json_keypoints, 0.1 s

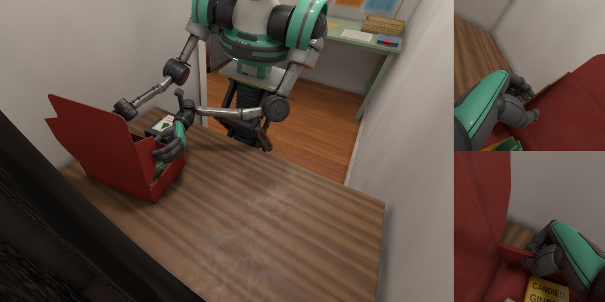R 656 -304 72, 50 7 -86, 15 -99 1, 4, tips 14 33 125, 19 51 126, 4 53 126, -12 52 122, -29 51 110. L 595 -29 193, 94 -31 -14, -32 -95 -1, 24, tips 16 -27 124, 21 -66 125, 4 -66 125, -12 -67 121, -28 -78 109. Base. Camera 912 417 694, -62 -36 -70, -53 85 4
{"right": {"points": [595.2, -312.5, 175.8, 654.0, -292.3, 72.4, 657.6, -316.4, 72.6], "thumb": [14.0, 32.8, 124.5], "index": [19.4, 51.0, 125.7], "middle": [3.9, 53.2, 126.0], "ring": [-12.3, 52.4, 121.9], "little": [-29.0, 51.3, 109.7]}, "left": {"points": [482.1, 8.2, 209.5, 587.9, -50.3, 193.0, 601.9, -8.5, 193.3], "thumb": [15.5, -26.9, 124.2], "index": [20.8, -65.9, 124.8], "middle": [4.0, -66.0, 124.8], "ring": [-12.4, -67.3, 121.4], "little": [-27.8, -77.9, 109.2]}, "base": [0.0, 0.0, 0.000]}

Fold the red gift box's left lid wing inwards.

{"right": {"points": [595.8, -312.8, 170.3, 654.3, -295.2, 66.6, 657.0, -315.0, 66.6], "thumb": [17.0, 66.6, 109.6], "index": [19.5, 32.1, 117.0], "middle": [4.1, 51.3, 124.8], "ring": [-11.8, 49.3, 120.7], "little": [-25.0, 44.3, 106.7]}, "left": {"points": [482.8, 10.9, 208.2, 588.8, -47.1, 191.6, 602.4, -6.1, 191.9], "thumb": [15.4, -26.4, 124.0], "index": [20.8, -64.9, 124.4], "middle": [4.1, -65.5, 124.6], "ring": [-12.4, -67.5, 122.0], "little": [-27.8, -73.9, 109.2]}, "base": [0.1, -0.2, 0.000]}
